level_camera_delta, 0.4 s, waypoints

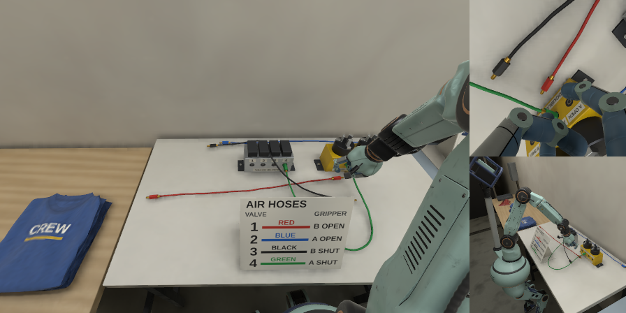R 392 554 430, -3 96 29, -11 -29 95, 38, tips 0 29 103, 22 13 147, -23 13 147. Base. Camera 670, 0 74 67, 100 0 0

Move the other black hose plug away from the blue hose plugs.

R500500499500501499501t500500500i500500500m501500500 B512568499
